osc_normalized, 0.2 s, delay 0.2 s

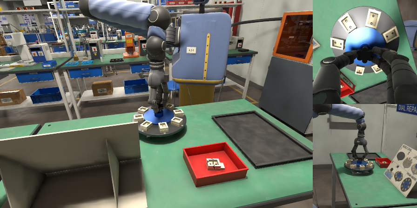R 709 -155 121, 0 0 -100, -98 18 0, 36, tips 0 -29 176, 15 29 178, -15 29 178. Camera 1352 16 473, -86 -24 -46, -25 97 -4

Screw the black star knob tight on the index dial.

[-0.002, 0.000, 0.001, 0.002, 0.001, -0.385, 0.73, 0.000, 0.000, 0.000, 0.000, 0.000, 0.000, 0.000, 0.000, 0.000]
